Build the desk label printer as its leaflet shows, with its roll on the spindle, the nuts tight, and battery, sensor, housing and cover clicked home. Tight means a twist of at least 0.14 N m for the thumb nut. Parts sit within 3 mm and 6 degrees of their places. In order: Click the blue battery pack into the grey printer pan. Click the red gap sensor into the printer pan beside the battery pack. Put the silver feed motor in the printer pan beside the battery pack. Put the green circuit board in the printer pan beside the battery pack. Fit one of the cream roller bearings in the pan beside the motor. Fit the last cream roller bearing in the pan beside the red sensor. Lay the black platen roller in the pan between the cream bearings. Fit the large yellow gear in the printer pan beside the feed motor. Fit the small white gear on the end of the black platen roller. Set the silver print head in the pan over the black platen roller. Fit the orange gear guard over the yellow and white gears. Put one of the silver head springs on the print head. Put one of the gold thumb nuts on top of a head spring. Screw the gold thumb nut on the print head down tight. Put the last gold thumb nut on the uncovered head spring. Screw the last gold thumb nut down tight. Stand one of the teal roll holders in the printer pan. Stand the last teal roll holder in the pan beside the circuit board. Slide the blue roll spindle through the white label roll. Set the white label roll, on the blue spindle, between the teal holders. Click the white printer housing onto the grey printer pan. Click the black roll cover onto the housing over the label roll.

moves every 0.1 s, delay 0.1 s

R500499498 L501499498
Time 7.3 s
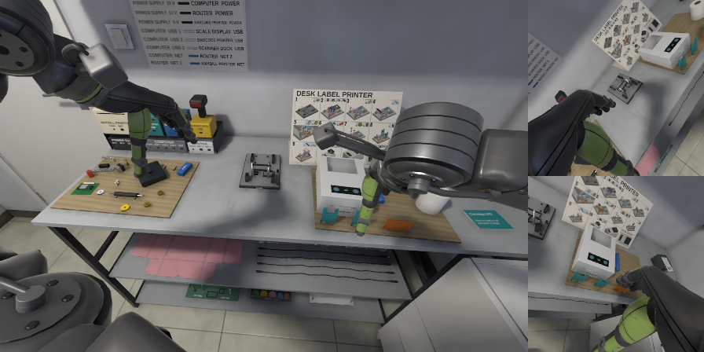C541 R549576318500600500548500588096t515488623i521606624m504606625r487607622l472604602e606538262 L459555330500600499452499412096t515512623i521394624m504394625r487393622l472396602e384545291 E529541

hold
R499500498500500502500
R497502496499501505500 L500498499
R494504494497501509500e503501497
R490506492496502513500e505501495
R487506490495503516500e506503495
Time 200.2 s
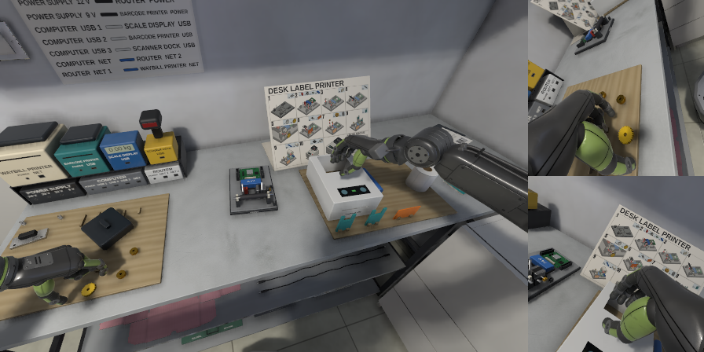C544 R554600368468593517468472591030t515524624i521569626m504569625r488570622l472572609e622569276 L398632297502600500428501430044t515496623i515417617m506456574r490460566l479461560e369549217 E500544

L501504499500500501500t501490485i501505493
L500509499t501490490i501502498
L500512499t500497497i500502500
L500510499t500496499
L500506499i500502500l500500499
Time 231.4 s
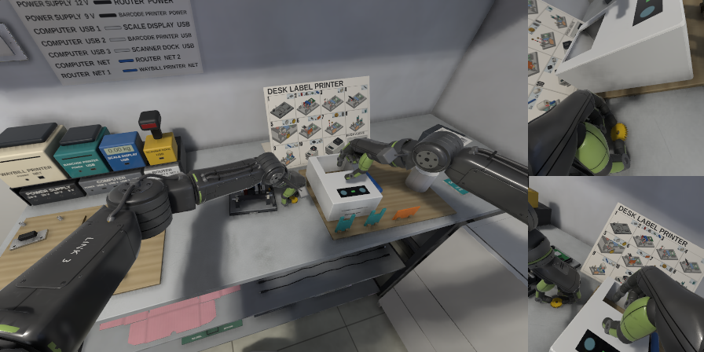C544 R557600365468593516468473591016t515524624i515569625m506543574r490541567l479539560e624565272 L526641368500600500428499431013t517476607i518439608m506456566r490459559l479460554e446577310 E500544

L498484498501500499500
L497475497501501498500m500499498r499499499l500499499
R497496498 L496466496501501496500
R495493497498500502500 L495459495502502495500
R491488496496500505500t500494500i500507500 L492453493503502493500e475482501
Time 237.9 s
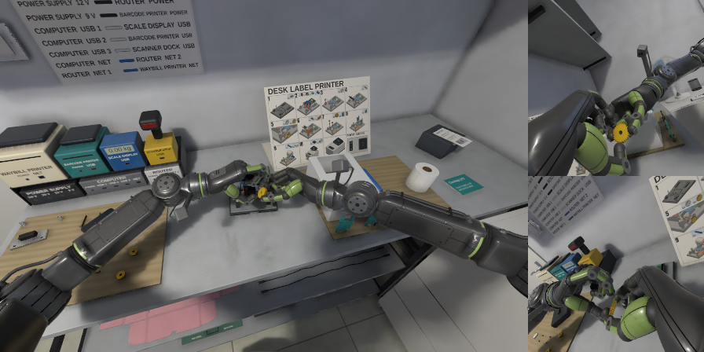C544 R501600342407533482481500598011t515529624i515565626m506545563r490542557l478542551e612583282 L501602343579561505444576468024t516480606i516426608m506456573r490460562l479461558e401602279 E500544

R499497499 L488486498500499501500r500500502l500500501
R500494499 L488483498500498501500
R500491500501500499500 L487483499499495502500t501496500i501504500r500500501e483482498
R501491501503500496500 L485484499498492504500
R501491504505500494500 L482488500497489506500
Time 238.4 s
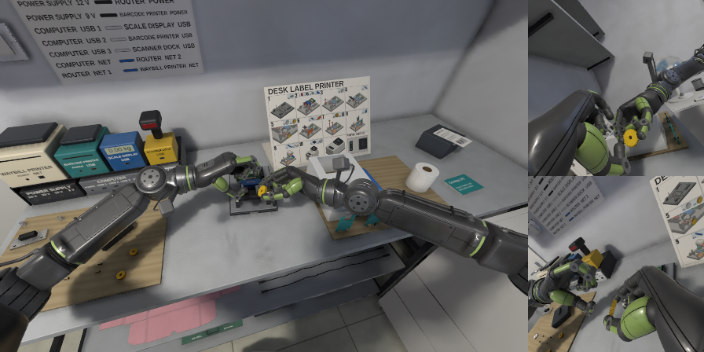C544 R501598343407533482481499598011t515529624i515565626m506545562r490543556l478542551e612582282 L495595343578562508444575465023t516480606i517427608m506456574r490459566l479461560e395596278 E500544

R502493507507501491500 L479492500496487507500t500499500
R502495510509501488500 L475495501495486507500t500497499i500503499m500500497r500500498l500500498
R503497513510501487500 L472495502495485507500t500501500i500501500m500500501r500501500l501500500
R505498515511502486500 L470495502495485507500t500499499i500503499m500500499r500500499l500500499
R506498516511503486500 L467495502494485507500t500501501i499499501m500500502r500500501l500500501
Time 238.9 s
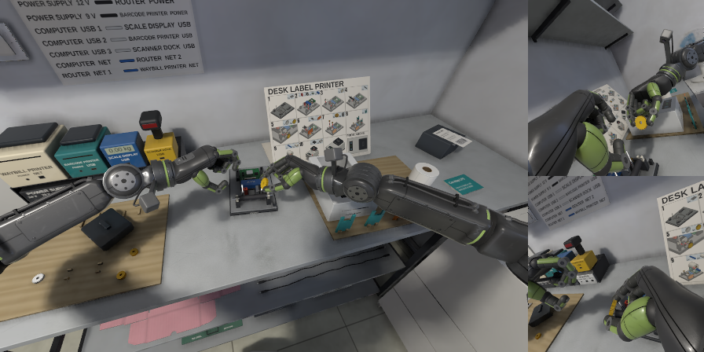C544 R502596347414549488481490598011t515529624i515565626m506545562r490543556l478542551e611578285 L483592344567572519445565448016t517475606i517431607m506456572r490459565l478461559e381576273 E500544

R505498516511503486500 L466496502493485506500r500500501
R505499517511503486500 L465497503493484506500i500498501
R505503517511504486500 L465499503493484506500i500499500
R505507517511504486500 L465502504492484505500
R505512515511505486500 L467505504492485505500
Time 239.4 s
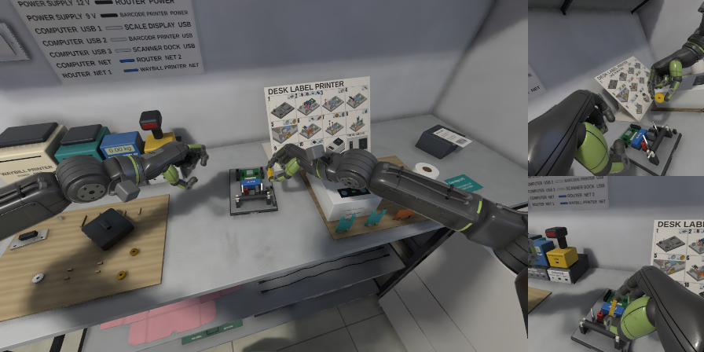C544 R506597357430571505481475595011t515529624i515565626m506545562r490543556l478542551e608577290 L464591347551582528456552427017t517476607i517431608m506456574r490460566l478461559e373564263 E500544

R504518513511505487500e490509505 L468508503492485505500
R504525511510505488500e489514503 L470512503492485504500e497494492
R503531509509505489500e488520500 L473517503492485504500
R502535506507504491500e489522497 L477520503492486504500
R501536503505503494500e490523495 L482522502493488503500
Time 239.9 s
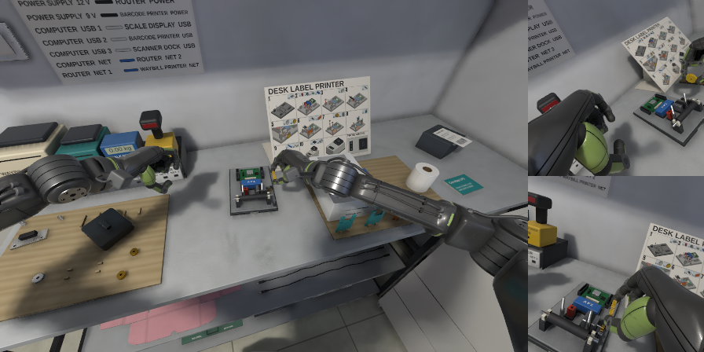C544 R509610367453584527482460590011t515529624i515565626m506545562r490543556l478542551e602583291 L444597349534590526479535409017t517476607i517430608m506456574r490460566l478461560e371562258 E500544

R501532501503502497500 L487518501495490502500
R502525499 L493513500496493501500
R501517499 L497507499498497501500
R501512499
R501506499
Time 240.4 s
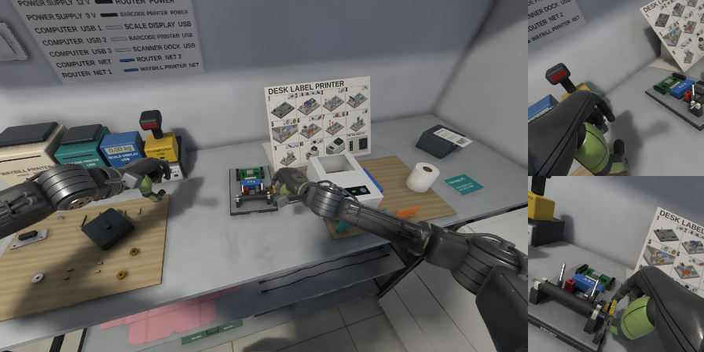C544 R509626368459585533482457589011t515529624i515565626m506545562r490543556l478542551e599593289 L437606350527593523493525404017t517476607i517430608m506456574r490460566l478461560e372563258 E500544

hold
hold
R501499499
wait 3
R502498499 L502499499
hold
R501499500
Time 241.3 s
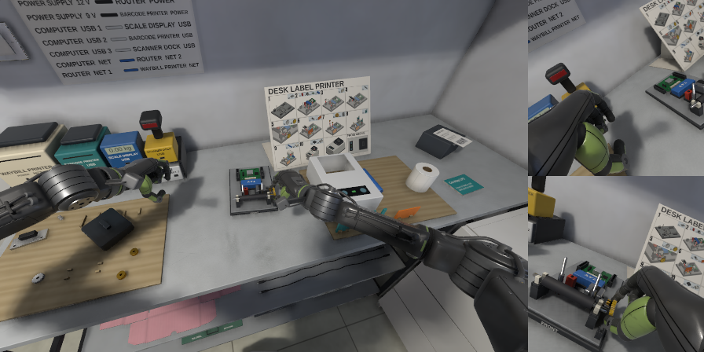C544 R509627368459585533482457589011t515529624i515565626m506545562r490543556l478542551e598594288 L437606350527594523493526404017t517476607i517430608m506456574r490460566l478461560e372563258 E500544

hold
hold
R500499498500499499500
R498499498500498498500
R498499498
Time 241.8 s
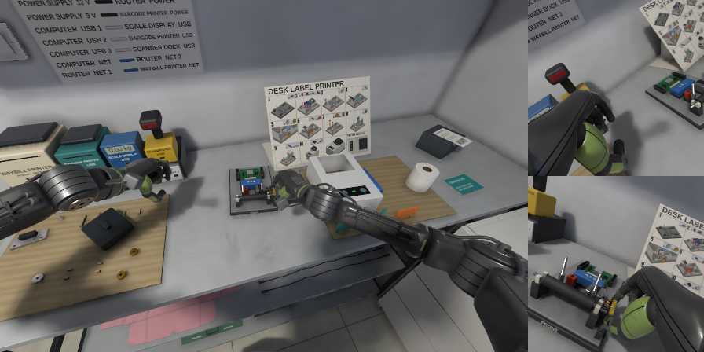C544 R509628368459585532482457589011t515529624i515565626m506545562r490543556l478542551e598593288 L437607350527594523493525404017t517476607i517430608m506456574r490460566l478461560e372563258 E500544

R498499498
hold
R500499499
R500500499
hold
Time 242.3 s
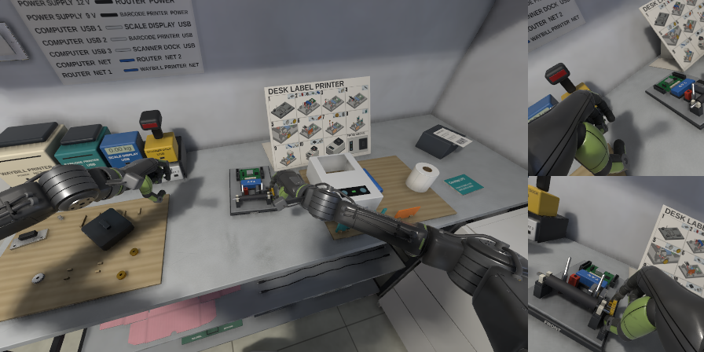C544 R508628368460586532480458588011t515529624i515565626m506545562r490543556l478542551e598593289 L437607350527594523493525404017t517476607i517430608m506456574r490460566l478461560e372563258 E500544

R500500499
R500501499
hold
hold
hold
